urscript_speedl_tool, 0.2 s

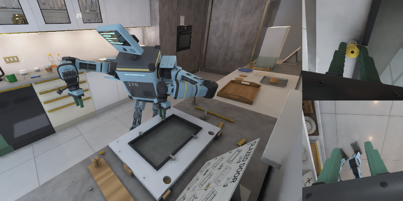R -521 447 816, 0 100 0, -85 0 53, 40. L 50 537 775, 0 100 0, 65 0 -76, 22. Base. Camera 610, -2 47 88, 100 5 0

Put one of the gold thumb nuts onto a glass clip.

speedl(in_tool([0.000, 0.000, 0.000, 0.00, 0.00, 0.00]), a=5) # right
rq_move(162) # right
speedl(in_tool([0.000, 0.001, 0.007, 0.01, -0.01, 1.50]), a=5) # left
rq_move(218) # left
set_base([0.000, 0.000, 0.00])
